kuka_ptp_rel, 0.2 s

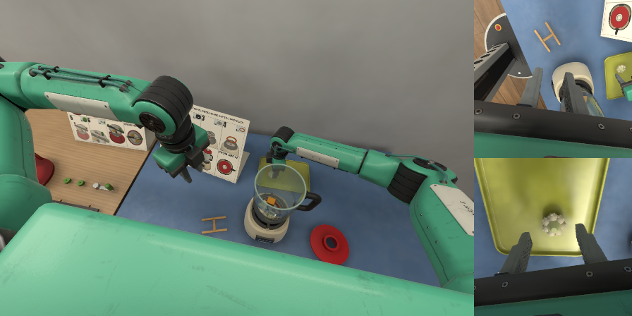R joints 63 20 -93 80 -114 75 -39, 588 -59 861, 0 0 -100, -98 -22 0, 59. L joints 92 50 -85 144 95 -92 -21, 339 173 1167, 0 -2 -100, 90 -43 1, 28. Torso joints 788. Base. Head 12 54. Camera 127 16 1568, 57 12 -82, 20 -98 0

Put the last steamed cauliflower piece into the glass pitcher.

R: PTP_REL {A1 -0.27, A2 -0.25, A3 -0.14, A4 -0.56, A5 -0.16, A6 -0.37, A7 -0.17}
